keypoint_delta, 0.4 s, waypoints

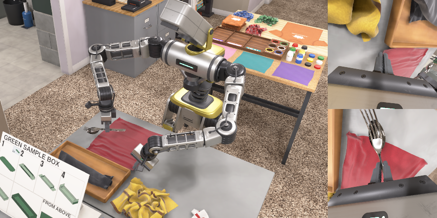R -225 1069 1266, 0 100 1, -11 -1 99, 7. L -70 1110 1056, -39 89 24, -76 -45 46, 2. Base. Camera 1952, 3 59 80, 100 -5 0

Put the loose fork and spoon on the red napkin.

R553503460490501507509501491 L500500500496498503503502499 B500500500
